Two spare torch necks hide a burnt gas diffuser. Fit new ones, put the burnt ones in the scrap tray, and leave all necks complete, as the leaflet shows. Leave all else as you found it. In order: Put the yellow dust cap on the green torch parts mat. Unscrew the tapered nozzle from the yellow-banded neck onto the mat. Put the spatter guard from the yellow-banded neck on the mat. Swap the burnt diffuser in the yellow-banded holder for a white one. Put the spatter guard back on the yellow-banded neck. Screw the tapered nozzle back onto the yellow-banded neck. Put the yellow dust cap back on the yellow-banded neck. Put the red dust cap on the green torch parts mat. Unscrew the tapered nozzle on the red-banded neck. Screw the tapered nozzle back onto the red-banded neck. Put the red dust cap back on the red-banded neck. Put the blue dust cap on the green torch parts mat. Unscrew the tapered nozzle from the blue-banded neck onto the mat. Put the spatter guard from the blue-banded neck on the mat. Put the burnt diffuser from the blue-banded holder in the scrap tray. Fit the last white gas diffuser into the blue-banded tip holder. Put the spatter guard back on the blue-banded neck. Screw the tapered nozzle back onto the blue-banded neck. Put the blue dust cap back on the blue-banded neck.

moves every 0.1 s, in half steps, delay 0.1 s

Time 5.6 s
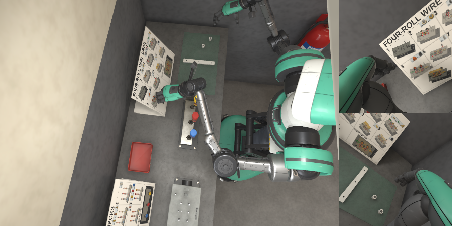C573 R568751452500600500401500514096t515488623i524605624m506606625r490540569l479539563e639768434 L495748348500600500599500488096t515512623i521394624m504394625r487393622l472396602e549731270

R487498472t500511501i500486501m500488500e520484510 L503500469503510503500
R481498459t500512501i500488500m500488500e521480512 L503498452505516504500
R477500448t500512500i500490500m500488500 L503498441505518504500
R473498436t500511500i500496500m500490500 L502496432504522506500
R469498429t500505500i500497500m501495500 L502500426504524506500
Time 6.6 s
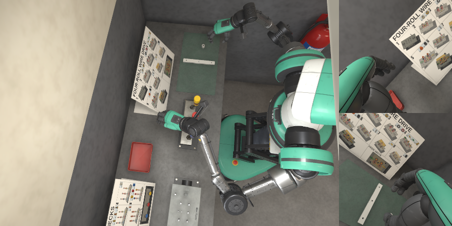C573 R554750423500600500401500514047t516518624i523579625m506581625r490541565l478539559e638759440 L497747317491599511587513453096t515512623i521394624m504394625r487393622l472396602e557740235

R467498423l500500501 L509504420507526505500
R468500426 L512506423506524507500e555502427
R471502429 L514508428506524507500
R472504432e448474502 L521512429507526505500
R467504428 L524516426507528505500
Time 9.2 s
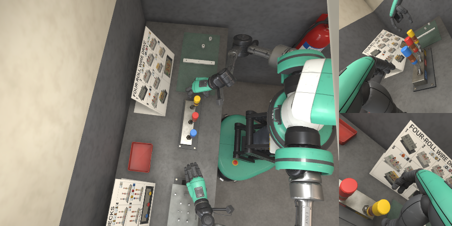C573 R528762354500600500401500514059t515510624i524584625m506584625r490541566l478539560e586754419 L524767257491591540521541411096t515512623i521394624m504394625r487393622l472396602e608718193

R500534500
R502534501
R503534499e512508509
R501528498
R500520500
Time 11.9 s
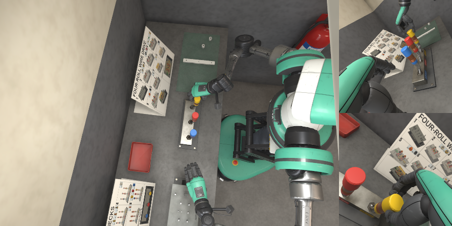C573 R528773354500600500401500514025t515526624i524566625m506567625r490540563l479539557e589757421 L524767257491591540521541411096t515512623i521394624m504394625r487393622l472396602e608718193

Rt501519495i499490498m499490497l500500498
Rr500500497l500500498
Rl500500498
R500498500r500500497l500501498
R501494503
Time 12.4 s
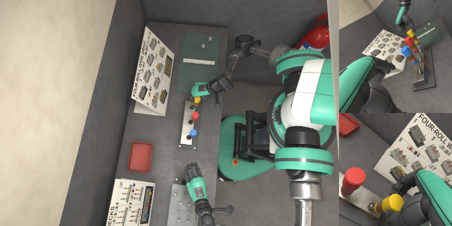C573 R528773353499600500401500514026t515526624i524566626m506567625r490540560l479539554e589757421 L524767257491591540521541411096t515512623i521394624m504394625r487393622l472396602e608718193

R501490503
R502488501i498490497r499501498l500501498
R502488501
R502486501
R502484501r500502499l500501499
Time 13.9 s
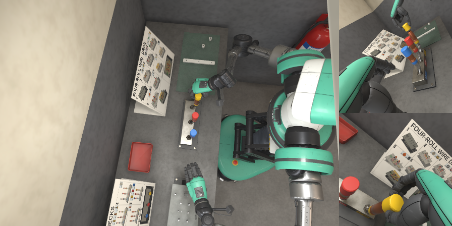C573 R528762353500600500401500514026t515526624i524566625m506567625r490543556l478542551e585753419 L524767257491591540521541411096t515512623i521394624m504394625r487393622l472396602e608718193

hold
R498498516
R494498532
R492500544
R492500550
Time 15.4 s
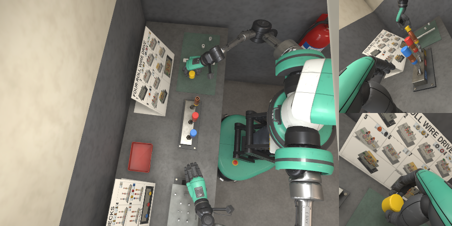C573 R521776391500600500401500513025t515526624i524565625m506567625r490543556l478542551e611751438 L524767257491591540521541411096t515512623i521394624m504394625r487393622l472396602e608718193

R497586520
R498584516
R500576513
R500566506
R500556500t503524492i497488496m499487495e505510498
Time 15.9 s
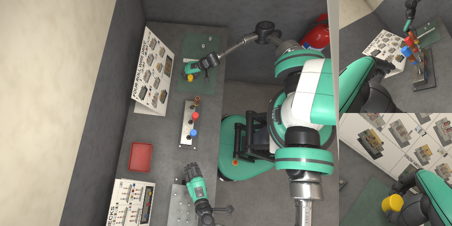C573 R521798396500600500401500513025t515526624i524565625m507567625r490543556l478542551e617755438 L524767257491591540521541411096t515512623i521394624m504394625r487393622l472396602e608718193

R500548500t503519494i498491497m499490496
R500538500
R501532498
R501526498
R500518500
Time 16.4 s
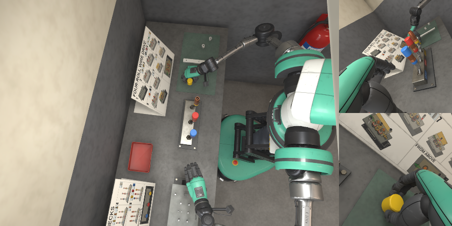C573 R520810396500600500401500513025t516525624i524566625m506566625r490543556l478542551e618758437 L524767257491591540521541411096t515512623i521394624m504394625r487393622l472396602e608718193

R500510500
hold
R500502500t501521494i498490498
Rt501524493i498488497m500489496 L500500500
Rt501519495i499491498m500491497
Rt501507499i500497499m500497499
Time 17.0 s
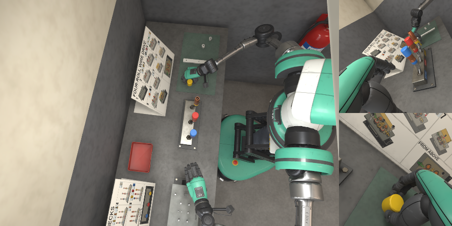C573 R520813396499600500401499513025t516525624i523565625m506566625r490543556l478542551e618759437 L524767257491591540521541411096t515512623i521394624m504394625r487393622l472396602e608718193

Rt500499500i500501500m500501500
Rt500499500i500502500
Rt500499500i500502500m500502500
Rt500498500i500502500m500502500
Rt500495500i500506500m500507500r500499501l500499501
Rt500490500i500511500m500510500r500497503
Rt500493500m500509500r500498506l501498505
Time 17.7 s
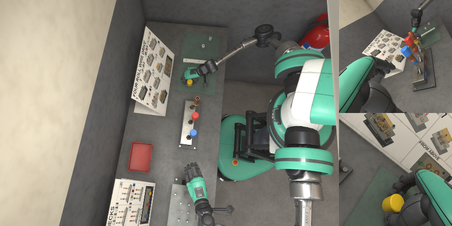C573 R520813396500600500401500514033t516521624i524569625m506570625r490542556l478542551e618759437 L524767257491591540521541411096t515512623i521394624m504394625r487393622l472396602e608718193

Rl501499504
Rr500500503l501499506
Rt499500500r500500502
Rr500500502l500499504
Rr500500502l500500502
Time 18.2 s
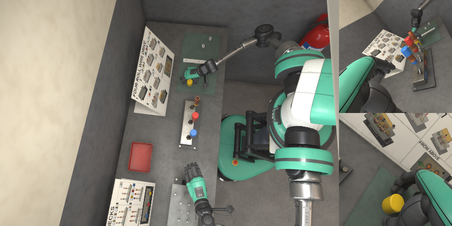C573 R520813396500600500401500514050t515514624i524579625m506579625r490540562l479540557e618759437 L524767257491591540521541411096t515512623i521394624m504394625r487393622l472396602e608718193

Rr500500502l500500501
Rr500500502
Rr500500502
R500496500
R500484500
R500468500
R501452498
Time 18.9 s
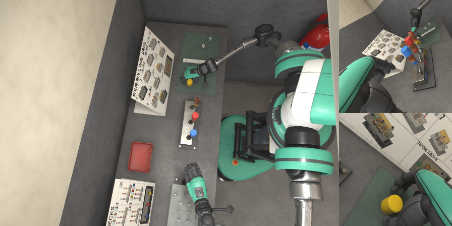C573 R520811396500600500401500514049t515515624i524579625m506579625r490540566l479539559e618759437 L524767257491591540521541411096t515512623i521394624m504394625r487393622l472396602e608718193

R501442498
R501434498
R499426497
R502418494
R507416488
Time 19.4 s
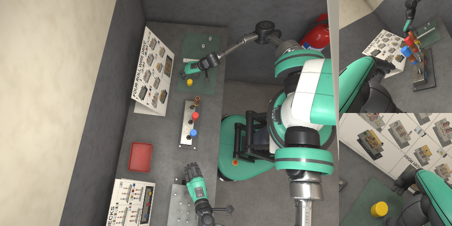C573 R520794395499600500401499514049t515515624i524579625m506579625r490540566l479539559e617755439 L524767257491591540521541411096t515512623i521394624m504394625r487393622l472396602e608718193

R508416478
R512418468
R516422457e467486492
R521428450
R524434443
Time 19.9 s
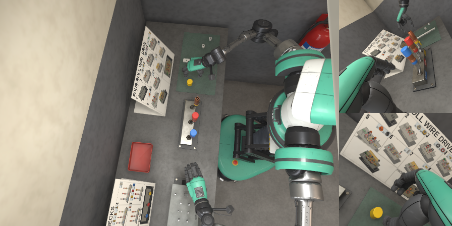C573 R524773387499600500401499514049t515515624i524579625m506579625r490540566l479539559e611751438 L524767257491591540521541411096t515512623i521394624m504394625r487393622l472396602e608718193

R527440435
R521448427
R513460421
R502478415
R496496415
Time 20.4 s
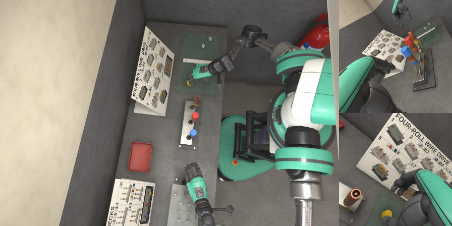C573 R529759367499600500401499514049t515515624i524579625m506579625r490540566l479539559e593751428 L524767257491591540521541411096t515512623i521394624m504394625r487393622l472396602e608718193

R492518424
R495536440
R498550465
R501556485e510518502
R501552498
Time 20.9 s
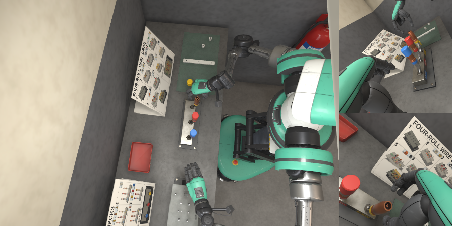C573 R527769353500600500401500514049t515515624i524579625m506579625r490540566l479539559e587755420 L524767257491591540521541411096t515512623i521394624m504394625r487393622l472396602e608718193

R501542503
R499530502
R500524500500502500500
hold
hold
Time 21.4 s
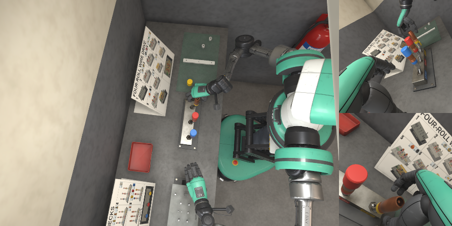C573 R527777354500600500401500514049t515515624i524579625m506579625r490540566l479539559e590758421 L524767257491591540521541411096t515512623i521394624m504394625r487393622l472396602e608718193

hold
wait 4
Rt500505500i500495500m500495500
hold
Rt500505500i500495500
Rt500504500i500495500m500496500
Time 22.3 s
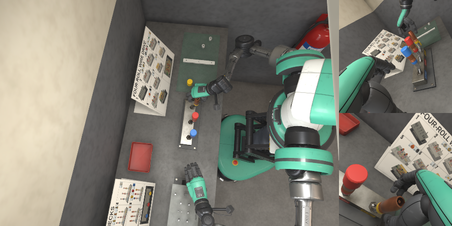C573 R527776354500600500401500514040t515519624i524574625m506575625r490540566l479539559e590758421 L524767257491591540521541411096t515512623i521394624m504394625r487393622l472396602e608718193

Rt500504500i500495500m500496500
Rt500504500i500495500m500496500
Rt500504500i500495500m500496500
Rt500504500i500495500m500496500
Rt500504500i500495500m500496500
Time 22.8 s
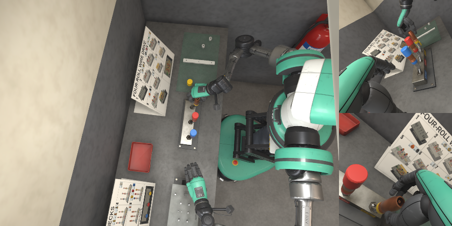C573 R527776354500600500401500514029t515524624i524567625m506569625r490540566l479539559e590758421 L524767257491591540521541411096t515512623i521394624m504394625r487393622l472396602e608718193

Rt500504500i500495500m500496500
Rt500505500i500495500m500496500
Rt500499500i500495500m500496500
Rt500499500i499500500m500496501
Rt500508498i499496499m500498499
Rt502521494i498491497m500494497r500500497l500500498
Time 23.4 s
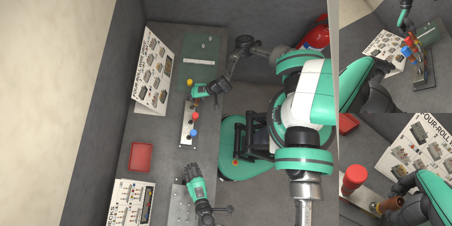C573 R527776353500600500401500514023t515525625i524562626m506563626r490540566l479539559e590758421 L524767257491591540521541411096t515512623i521394624m504394625r487393622l472396602e608718193

Rt503530489i498486495m500489494
Rt502523493i498489496m500491496r500500497l501500497
R499496502t502523493i498487496m499489496r500500497
R499492502r500500497l501501498
R499488502t502523492m499489495r500500497l500500498
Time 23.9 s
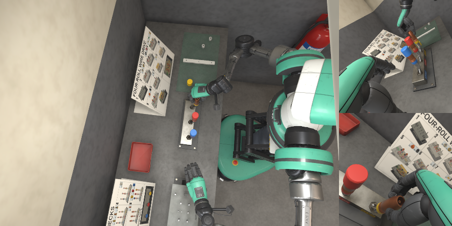C573 R527776353500600500401500514018t516529624i524561626m506564625r490540562l479539556e590758421 L524767257491591540521541411096t515512623i521394624m504394625r487393622l472396602e608718193

R499486502t502526490i497486495m500487494r500500497l500500498
R499482502t502529489i497485494m500486493l500500498
R500478500t502530488m500485493r500501497l500501498
R500474500l500501498
R502476501l500501498
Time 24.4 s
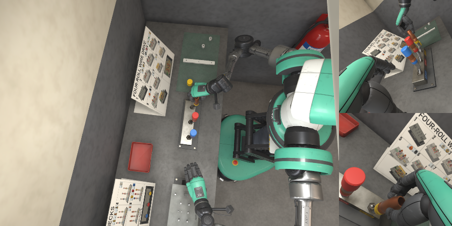C573 R527773354500600500401500515017t515530624i525560625m506564625r490541558l479540553e589757421 L523767257491591540521541411096t515512623i521394624m504394625r487393622l472396602e608718193

R502482501
R500484500m500484492r500501499l500501499
R500482500
R502478501
R503476499r499502499
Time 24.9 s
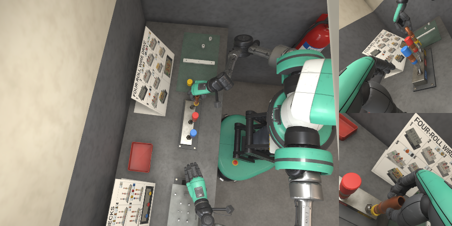C573 R527768354500600500401500514017t515530624i525559625m507564625r490542556l478542551e587755420 L524767257491591540521541411096t515512623i521394624m504394625r487393622l472396602e608718193

R501474498
R500474500
R500476500
R500476500e494482500
R500476500
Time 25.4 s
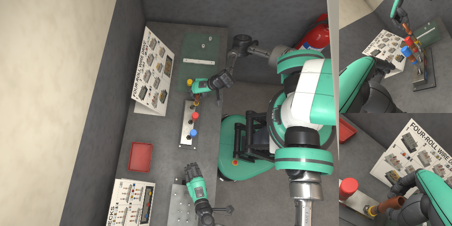C573 R527762354500600500401500514017t515530624i525559625m507564625r490543556l478542551e585753419 L524767257491591540521541411096t515512623i521394624m504394625r487393622l472396602e608718193

R502478501t504530488e493476506
R502480501e493476508
R499482502
hold
hold
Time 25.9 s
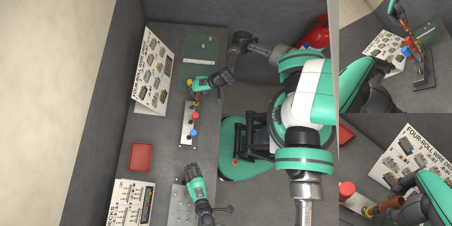C573 R527757354500600500401500515017t515530624i525559625m507564625r490543556l478542551e583748420 L524767257491591540521541411096t515512623i521394624m504394625r487393622l472396602e608718193

hold
R504500512e511484521
R506500528e523474536
R510498540
R513498545
R513500552
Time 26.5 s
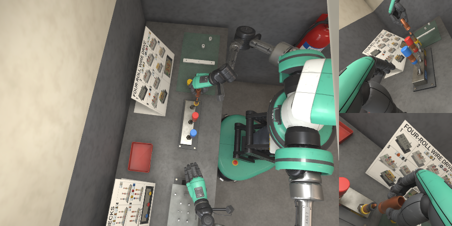C573 R529757360500600500401500514017t515530624i525559625m507564625r490543556l478542551e589744427 L524767257491591540521541411096t515512623i521394624m504394625r487393622l472396602e608718193

R512500558t505530488
R513500567502498501500
R515502574
R517512579e581480552
R519524580
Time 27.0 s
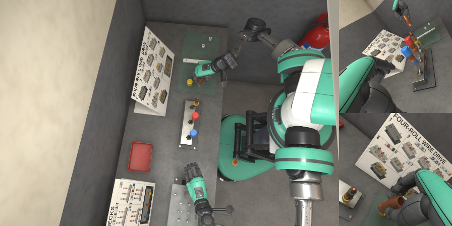C573 R532757375499600501401499514017t516530624i525559625m507564625r490543556l478542551e601743436 L524767257491591540521541411096t515512623i521394624m504394625r487393622l472396602e608718193

R519540574
R518554565
R516568549
R513576535
R510582525502500501500
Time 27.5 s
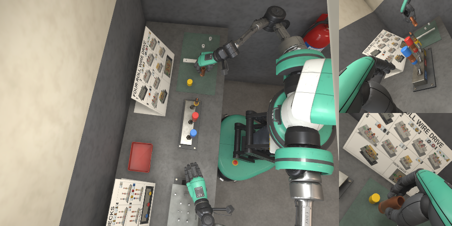C573 R536769393499600501401499513017t516530624i525559625m507564625r490543556l478542551e624737446 L524767257491591540521541411096t515512623i521394624m504394625r487393622l472396602e608718193

R507582520
R505576515
R503570510
R502564505
R501556503
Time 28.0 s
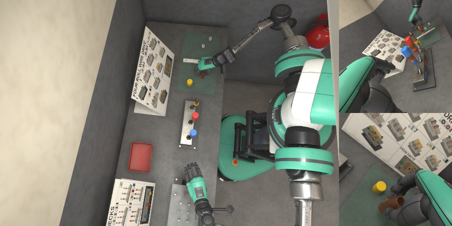C573 R538792398499600502401499513017t516530624i525559625m507564625r490543556l478542551e630738447 L524767257491591540521541411096t515512623i521394624m504394625r487393622l472396602e608718193

R499550502
R499542502501500503500
R500534500
R501528498
R499522497
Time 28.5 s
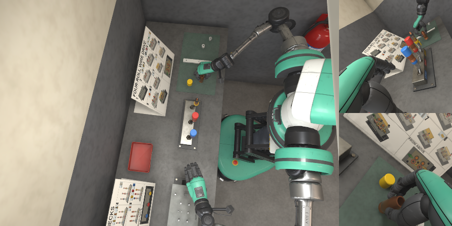C573 R538804398498600502401498513016t516530624i525559625m507563625r490543556l478542551e630741446 L524767257491591540521541411096t515512623i521394624m504394625r487393622l472396602e608718193

R500516500
hold
hold
R500500500
hold
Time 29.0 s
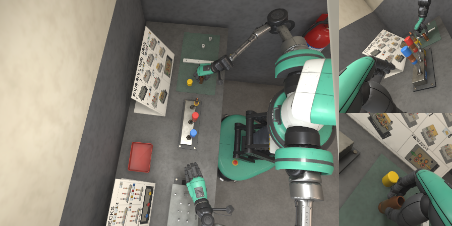C573 R538806398498600502401498513016t516530624i525559625m507564625r490543556l478542551e630742446 L524767257491591540521541411096t515512623i521394624m504394625r487393622l472396602e608718193

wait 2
Rt501516496i498493498m499492497
Rt499500500i500499500m500499500
Rt500499500i500501500m500501500
Rt500499500i500502500m500502500
Rt500499500i500502500m500502500
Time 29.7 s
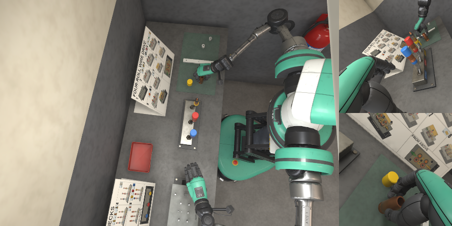C573 R538806398498600502401498513021t516528625i526561626m507566625r490543556l478542551e630742446 L524767257491591540521541411096t515512623i521394624m504394625r487393622l472396602e608718193

Rt500498500i500503500m500502500
Rt500492499i500511499m500509499r500498504l501498502
Rt500490500i499514500m500512500l500499503
Rt499492500m500508500r500498507l501498506
Ri499505500r500500504l500500504
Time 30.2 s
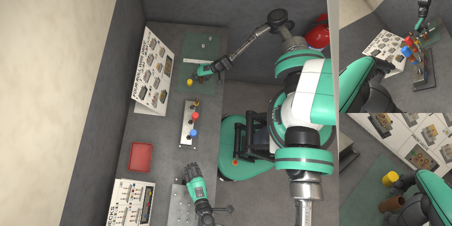C573 R538807398498600502401498513040t516520624i525574625m507576625r490541559l478540553e630742446 L524767257491591540521541411096t515512623i521394624m504394625r487393622l472396602e608718193

Ri499501500r500500504l500500502
Rl500500502
Rr500500502
Rr500500502
Rl500500501
Rr500499501
Rr500499501
R500492500l501499501
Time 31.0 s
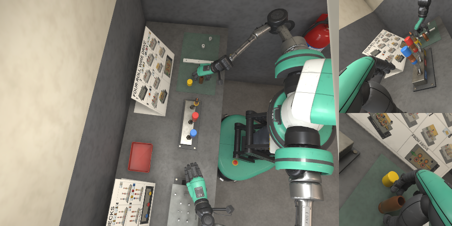C573 R538807398498600502401498513044t515517625i524576625m507577625r490541566l478540559e630742446 L524767257491591540521541411096t515512623i521394624m504394625r487393622l472396602e608718193

R502476501
R503462499
R503452499
R500442500
R496432499
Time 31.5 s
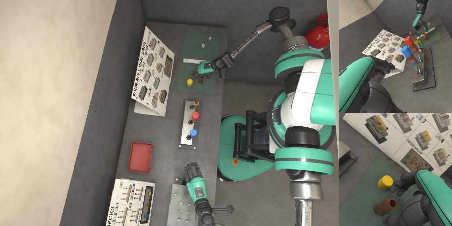C573 R538798398498600502401498513044t515517625i524576625m507577625r490540566l479539560e631740446 L524767257491591540521541411096t515512623i521394624m504394625r487393622l472396602e608718193

R495424492
R494418481499500497500
R490416469
R487420456
R484430445
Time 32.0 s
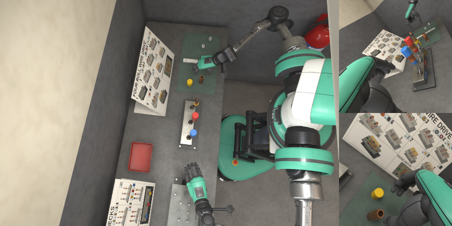C573 R536777393499600502401498514044t515517625i524576625m507577625r490540566l479539560e627738446 L524767257491591540521541411096t515512623i521394624m504394625r487393622l472396602e608718193

R482440435
R480450428498500499500
R479456426
R481468420e412512450
R483480415
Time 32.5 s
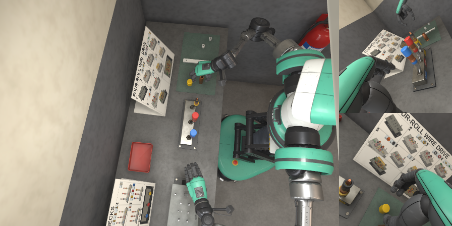C573 R531763373499600501401499514044t515517625i524576625m507577625r490540566l479539560e601747435 L524767257491591540521541411096t515512623i521394624m504394625r487393622l472396602e608718193

R484492413
R485504420
R490520436
R495538462498500499500
R498546482
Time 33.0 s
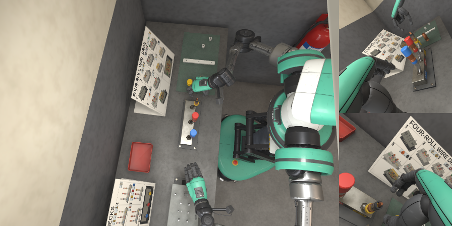C573 R528765355499600501401499513044t515517625i524576625m507577625r490540566l479539560e588750423 L524767257491591540521541411096t515512623i521394624m504394625r487393622l472396602e608718193

R500546494
R501538498
R502528501
R500516500
R500506500
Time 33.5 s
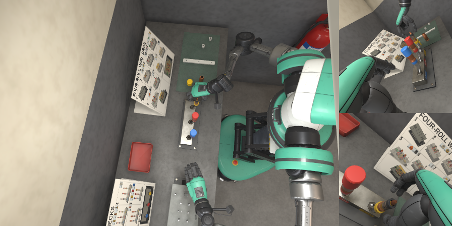C573 R528775354500600500401500514044t515517625i524576625m507577625r490540566l479539560e589754423 L524767257491591540521541411096t515512623i521394624m504394625r487393622l472396602e608718193

hold
hold
Rt500506500i500495500m500495500
hold
Ri500495500m500495500
Rt500505500i500495500m500495500
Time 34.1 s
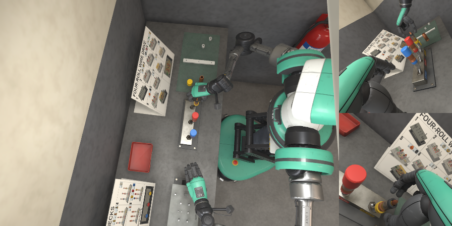C573 R528775354500600500401500514037t515521625i524573626m507573625r490540566l479539560e590754423 L524767257491591540521541411096t515512623i521394624m504394625r487393622l472396602e608718193

Rt500505500i500495500m500495500
Rt500505500i500494500m500495500
Rt500505500i500494500m500495500
Rt500505500i500494500m500495500
Rt500505500i500494500m500495500
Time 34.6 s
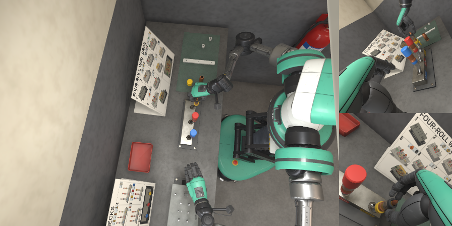C573 R528775354500600500401500514021t515528625i524564626m507565625r490540566l479539560e590754423 L524767257491591540521541411096t515512623i521394624m504394625r487393622l472396602e608718193

Rt500505500i500494500m500495500
Rt500505500i500494500m500495500
Rt500502500i500498500m500499500
Rt500508497i499496498m499497498r500500499l500500499
Rt501515495i498493497m499495497r500500497l500500498
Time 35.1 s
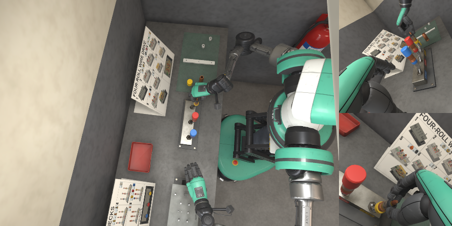C573 R528775354500600500401500514013t515531625i524559626m507561626r490540566l479539560e590754423 L524767257491591540521541411096t515512623i521394624m504394625r487393622l472396602e608718193

Rt502519493i498491496m499492496l501500497
Rr500500497
Ri498490496r500500497l501501497
Rr500500497
Rr500500497l500500498
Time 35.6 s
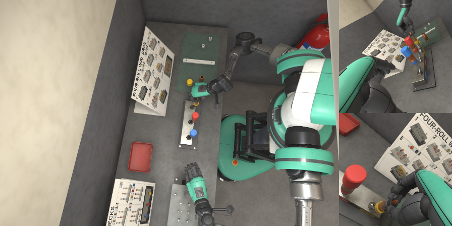C573 R528775354500600500401500514010t515534624i524559625m506560625r490540562l480539556e590754423 L524767257491591540521541411096t515512623i521394624m504394625r487393622l472396602e608718193

Rr500500497l500500498
hold
hold
R500496500r500501498l500501498
R500494500
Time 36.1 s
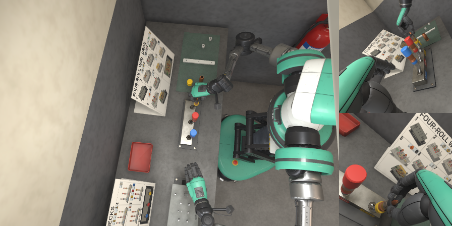C573 R528775354500600500401500514010t515534624i524559625m506560625r490540559l479540553e590754423 L524767257491591540521541411096t515512623i521394624m504394625r487393622l472396602e608718193

R500492500
R500490500
R500488500r500501499l500501499
R500488500
R500488500
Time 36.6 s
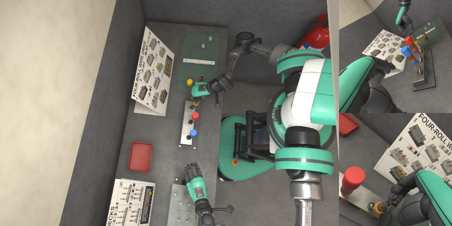C573 R528773354500600500401500513010t515534624i524559625m506560625r490541557l478541551e589754422 L524767257491591540521541411096t515512623i521394624m504394625r487393622l472396602e608718193

R500488500i498489496r500502499
R500486500
R500484500e493488502
R501482498
R502484501
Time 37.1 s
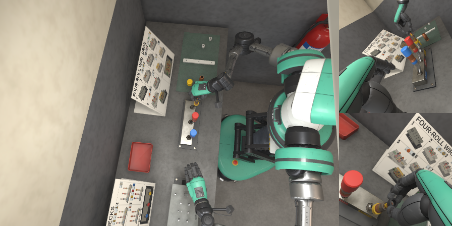C573 R528769354500600500401500514010t515534624i525558625m506560625r490543556l478542551e588752422 L524767257491591540521541411096t515512623i521394624m504394625r487393622l472396602e608718193

R502484501
R502488501
hold
hold
hold
